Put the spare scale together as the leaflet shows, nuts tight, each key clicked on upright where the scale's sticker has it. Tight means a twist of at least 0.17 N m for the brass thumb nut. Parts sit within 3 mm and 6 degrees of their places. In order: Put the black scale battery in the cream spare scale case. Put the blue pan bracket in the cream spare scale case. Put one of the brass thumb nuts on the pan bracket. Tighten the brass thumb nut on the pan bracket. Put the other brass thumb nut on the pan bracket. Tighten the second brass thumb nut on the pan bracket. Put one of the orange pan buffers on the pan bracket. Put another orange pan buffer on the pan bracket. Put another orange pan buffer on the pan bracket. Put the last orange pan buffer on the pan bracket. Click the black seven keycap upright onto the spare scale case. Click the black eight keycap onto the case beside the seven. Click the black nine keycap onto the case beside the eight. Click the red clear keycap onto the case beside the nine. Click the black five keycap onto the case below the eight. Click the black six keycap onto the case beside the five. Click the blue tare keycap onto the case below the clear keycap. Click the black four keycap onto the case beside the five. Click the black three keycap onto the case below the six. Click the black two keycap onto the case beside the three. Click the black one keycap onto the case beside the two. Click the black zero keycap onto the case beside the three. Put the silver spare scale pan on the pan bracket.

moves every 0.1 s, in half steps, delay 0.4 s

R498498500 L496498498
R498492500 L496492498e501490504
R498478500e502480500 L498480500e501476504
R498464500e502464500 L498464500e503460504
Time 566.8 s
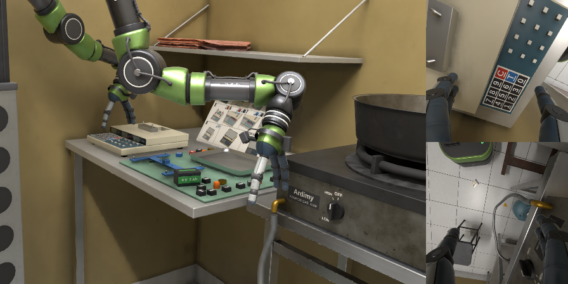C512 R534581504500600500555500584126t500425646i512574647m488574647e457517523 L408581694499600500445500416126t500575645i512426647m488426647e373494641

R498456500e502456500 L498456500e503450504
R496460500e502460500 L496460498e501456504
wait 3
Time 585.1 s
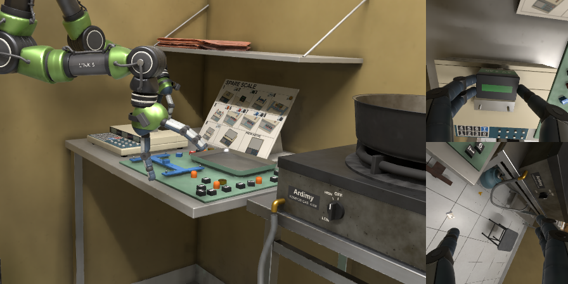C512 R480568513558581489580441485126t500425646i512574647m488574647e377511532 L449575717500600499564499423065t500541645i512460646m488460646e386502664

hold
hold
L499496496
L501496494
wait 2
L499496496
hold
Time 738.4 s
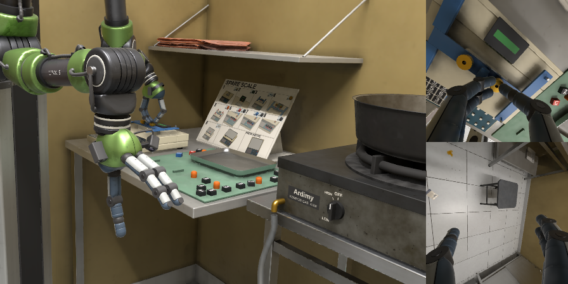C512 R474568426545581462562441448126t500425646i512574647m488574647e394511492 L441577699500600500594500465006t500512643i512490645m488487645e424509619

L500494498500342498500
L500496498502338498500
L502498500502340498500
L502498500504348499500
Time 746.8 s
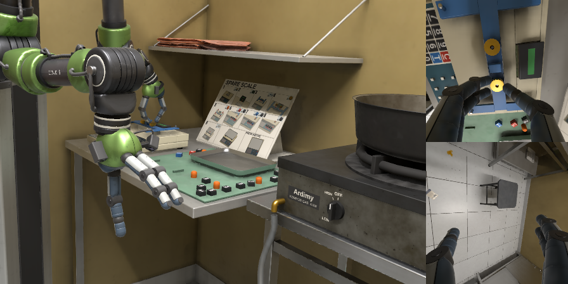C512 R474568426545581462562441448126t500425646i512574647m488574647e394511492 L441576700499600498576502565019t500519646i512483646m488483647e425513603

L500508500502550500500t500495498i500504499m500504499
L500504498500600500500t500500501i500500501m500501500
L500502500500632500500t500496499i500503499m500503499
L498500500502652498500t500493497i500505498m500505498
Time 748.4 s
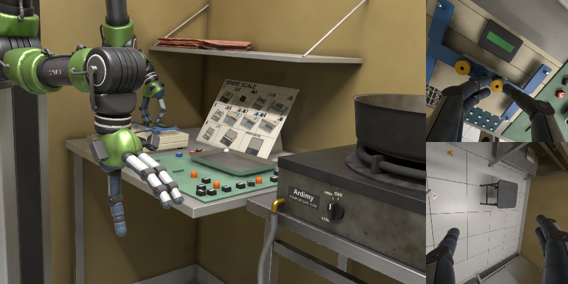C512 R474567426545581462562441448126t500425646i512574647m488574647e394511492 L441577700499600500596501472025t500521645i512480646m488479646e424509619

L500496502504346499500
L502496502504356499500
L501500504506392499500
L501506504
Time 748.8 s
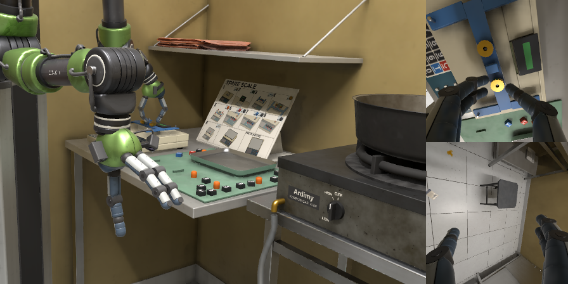C512 R474568426545581462562441448126t500425646i512574647m488574647e394511492 L441576700499600498585502552029t500523646i512478647m488477646e424513605

L502510502504470500500
L500512498
L498510498
L498506498
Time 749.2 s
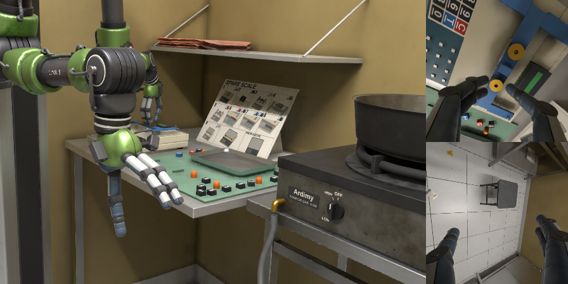C512 R474568426545581462562441448126t500425646i512574647m488574647e394511492 L441576700501600499537500593029t500524646i512478647m488477646e425514598

hold
hold
hold
Lt500494500i500505500m500505500
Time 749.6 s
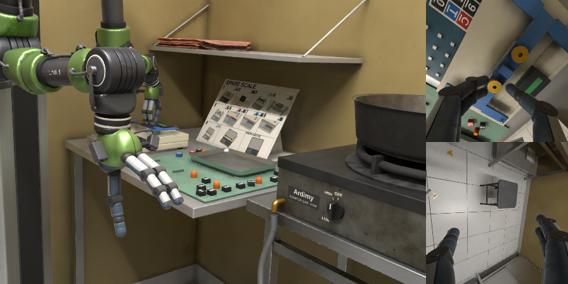C512 R474568426545581462562441448126t500425646i512574647m488574647e394511492 L441578700500600500533500595029t500524646i512478647m488477646e425514598

hold
Lt500494500i500505500
Lt500494500i500505500m500499500
Lt500494500i500505500m500499500
Lt500499500i500501500m500501500
Lt500491496i500508497m500509498
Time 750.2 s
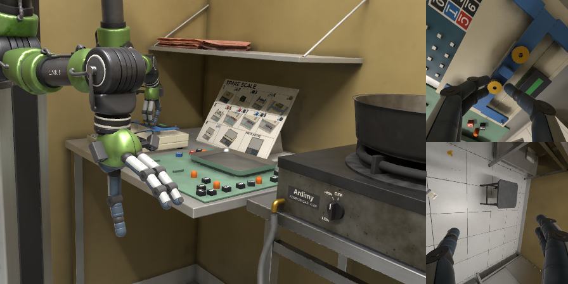C512 R474568426545581462562441448126t500425646i512574647m488574647e394511492 L441579700500600500533500594022t500520646i512481647m488480647e425514598

Lt500480489i500517492m500518493
Lt500470482i500525488m500525489
Lt500472483
Lt500480489i500519491m500526488
Lt500479487m500522491
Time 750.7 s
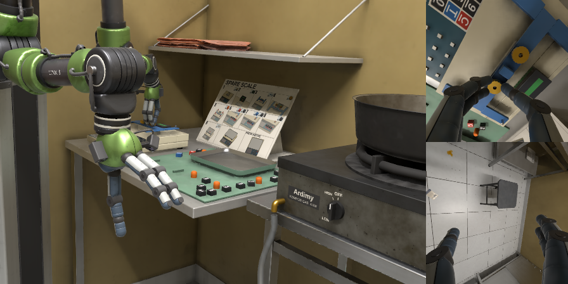C512 R474568426545581462562441448126t500425646i512574647m488574647e394511492 L441578700500600500533500594014t500514645i512485646m488481647e425514598

Lm500522491
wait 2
L504504499500512500500
L504504497500522500500
L504504497500530500500
L502506496500534498500
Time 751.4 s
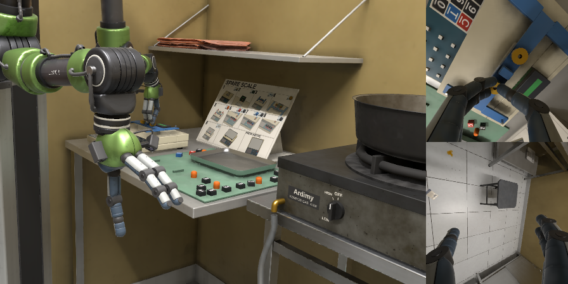C512 R474568426545581462562441448126t500425646i512574647m488574647e394511492 L440578700500600500533500594004t500508642i512492644m488483645e425514598

L502506496500536498500
L502506496500536498500
L502506496500532500500
L502506496500524500500
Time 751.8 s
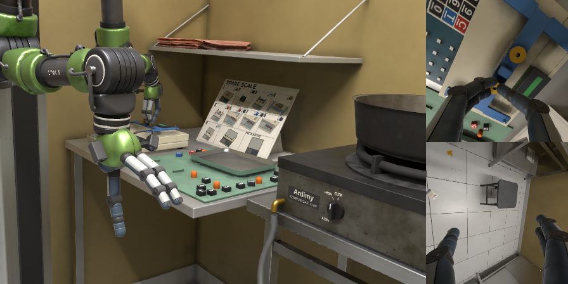C512 R474568426545581462562441448126t500425646i512574647m488574647e394511492 L440578700500600500542500591004t500508642i512492644m488483645e425514599

L502506496500518500500
L503506494500516500500
L501506494500514500500
L501506494500514500500
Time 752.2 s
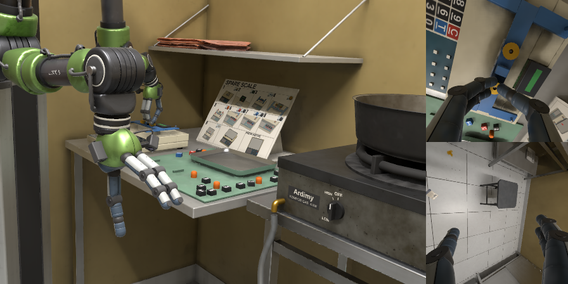C512 R474568426545581462562441448126t500425646i512574647m488574647e394511492 L441578700500600500557500582004t500508642i512492644m488483645e425514600

L501506494498514498500
L500500500500498500500
hold
hold
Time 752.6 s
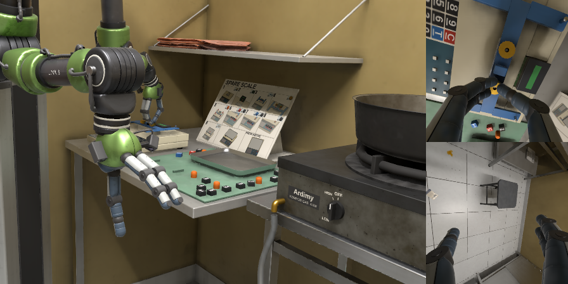C512 R474568426545581462562441448126t500425646i512574647m488574647e394511492 L441578701500600501563500578004t500508642i512492644m488483645e425513601

hold
hold
L500498498500512498500
L502498498500522498500
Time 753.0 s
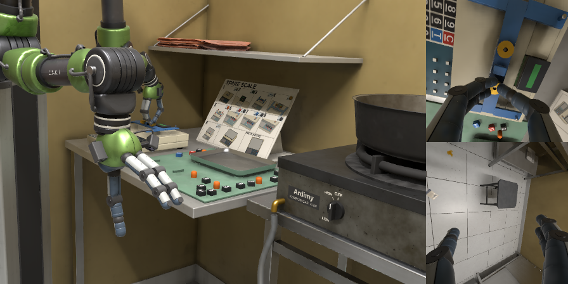C512 R474568426545581462562441448126t500425646i512574647m488574647e394511492 L441578701500600500564500577004t500508642i512493644m488483645e425513601

L502498498500530498500
L502498498500532498500
L502498498500524498500
hold
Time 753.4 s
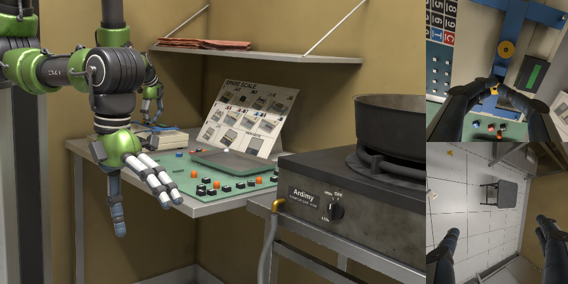C512 R474568426545581462562441448126t500425646i512574647m488574647e394511492 L441578701500600500565500576004t500509642i512493644m488483645e425513601

L500498498500508500500
hold
hold
hold
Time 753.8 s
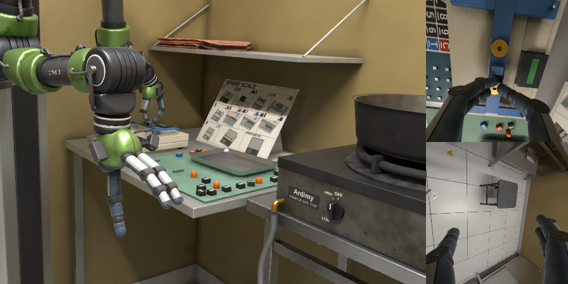C512 R474567426545581462562441448126t500425646i512574647m488574647e394511492 L441578701501600500575500566004t500509642i512493644m488483645e425513603

Lt500478487
L499494496500504498500t500486492i500507496m500516494
L499478496500506498500t500502500i500494501m500504499
L501462494500512500500t500514503i500485503m500495501
L511454489500526500500t500516503i500483503m500494501
L525460479500544502500i500488502
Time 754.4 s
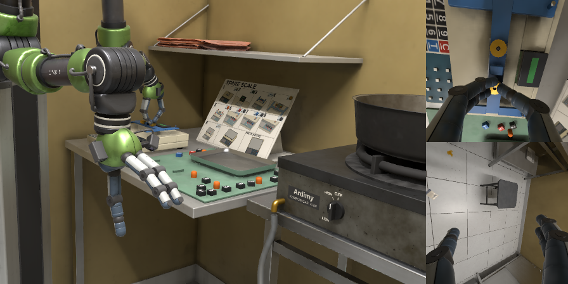C512 R474567426545581462562441448126t500425646i512574647m488574647e394511492 L441578701500600500576500565003t500509642i512493644m488483645e425513603

L544478469498568504500t500505501i500495501
L559490463497586506500
L568502458497600508500
L572508455499606508500
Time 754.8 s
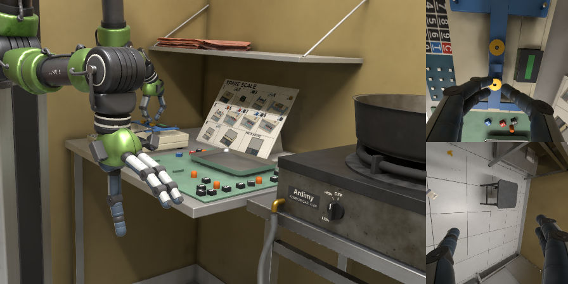C512 R474568426545581462562441448126t500425646i512574647m488574647e394511492 L442573700500600500581500559024t500521645i512480646m488480646e425513603

L574512455499610508500
L574516453499612508500
L572518453501612508500
L570520452503612508500
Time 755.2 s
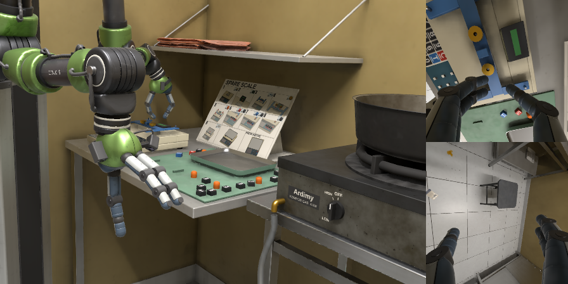C512 R474568426545581462562441448126t500425646i512574647m488574647e394511492 L450572694496600499598504518029t500524645i512477647m488478646e426512606

L570522452505610507500
L568524452505610507500
L570524452505610505500
L570524454507612505500
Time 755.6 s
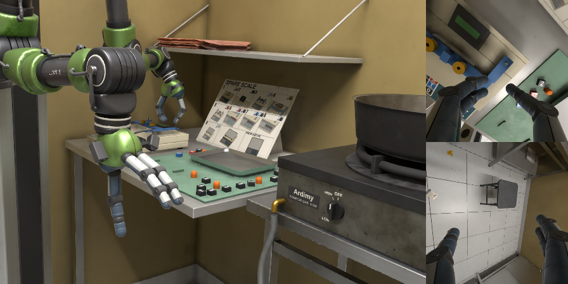C512 R474568426545581462562441448126t500425646i512574647m488574647e394511492 L462574688492600504591509460029t500524645i512477647m488478646e430512609

L570526452510612503500
L566526452510612501500
L567526450508612501500
L565524452506610499500
